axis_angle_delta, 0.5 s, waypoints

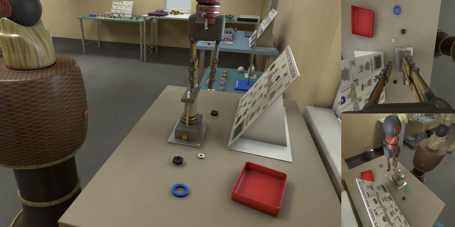R 614 -200 1017, 1 0 -100, -96 28 -1, 36. Base. Camera 495 -913 1263, 4 89 -44, 100 -3 3

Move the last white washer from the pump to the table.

position: -0.7 10.6 -0.6; rotation: 0.72 0.69 0.09 0.5
base: 0.0 0.0 0.0
